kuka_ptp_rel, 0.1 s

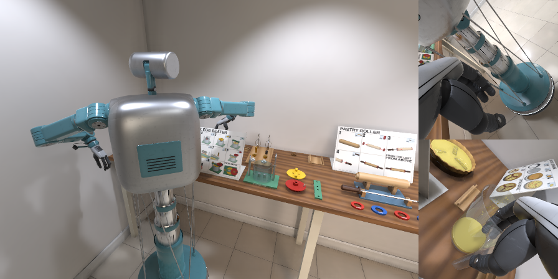R joints 54 77 -64 73 121 -59 -70, 437 -491 1024, -1 0 -100, 63 78 -1, 41, tips 16 20 124, 22 76 125, 4 76 125. L joints 42 67 -62 98 105 -83 -111, 298 337 949, 1 0 -100, 67 74 1, 33, tips 15 -23 125, 21 -71 126, 4 -71 125. Torso joints 437. Base. Camera -955 23 1585, 89 -26 -38, -29 -96 -1

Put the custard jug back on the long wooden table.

R: GRIP(26.4)
